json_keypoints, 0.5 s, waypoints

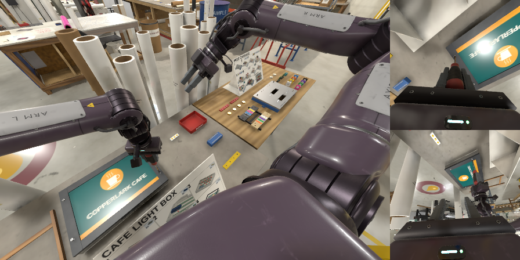R 512 -249 1309, 16 69 -71, -97 23 0, 47. L 426 -25 1091, 0 -1 -100, 49 87 -1, 29. Base. Head -32 50. Camera 122 -44 1578, 54 -34 -77, -53 -85 0
{"right": {"points": [492.0, -331.3, 1393.9, 543.9, -256.2, 1309.2, 479.2, -240.8, 1309.4]}, "left": {"points": [426.0, -23.9, 1211.1, 437.7, -3.1, 1091.0, 413.9, -46.0, 1091.3]}, "base": [0.0, 0.0, 0.000], "head": [-0.557, 0.879]}

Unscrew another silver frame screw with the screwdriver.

{"right": {"points": [491.4, -331.0, 1394.3, 543.3, -255.9, 1309.6, 478.6, -240.5, 1309.7]}, "left": {"points": [425.6, -25.0, 1217.0, 432.4, -17.3, 1097.1, 418.8, -32.4, 1097.0]}, "base": [-0.2, 0.0, 0.000]}
